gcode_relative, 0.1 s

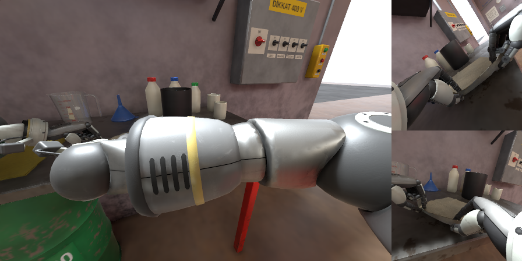R 602 346 922, 21 63 -75, 93 10 34, 0, tips 11 33 105, 14 46 105, 5 37 59, -9 35 51, -18 34 46. L 608 455 922, 44 -20 -87, -87 12 -47, 0, tips 13 -31 104, 14 -46 105, 5 -36 58, -8 -34 51, -18 -33 46. Head 24 24. Camera 408 38 1128, 84 37 -41, 41 -91 0

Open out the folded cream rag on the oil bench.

T1 G91 G1 X0.0 Y0.0 Z0.0 A0.0 B0.0 C0.0 S6.9
T1 M100 (middle) 0.0 0.0 1.8
T2 G91 G1 X0.0 Y0.0 Z0.0 A0.0 B0.0 C0.0 S5.6
T2 M100 (middle) 0.0 0.3 1.3
